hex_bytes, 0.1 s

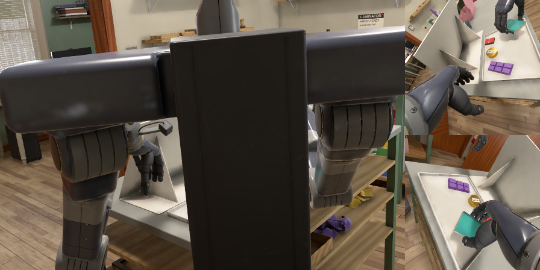R 124 468 1154, 0 100 0, -99 0 15, 53, tips 15 12 124, 21 80 125, 4 81 125, -13 82 122, -28 77 109. L -165 402 1023, 0 100 -1, -24 0 -97, 70, tips 15 -4 125, 21 -89 126, 4 -90 125, -13 -90 122, -27 -89 109. Base. Camera 1385, -2 27 96, 100 9 0

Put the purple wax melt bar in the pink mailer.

85C7D27848018039069A38008008008008008008008008008008008008008008008917458527FB7FE97C41F800800800800800800800800800800800800800800800800800800
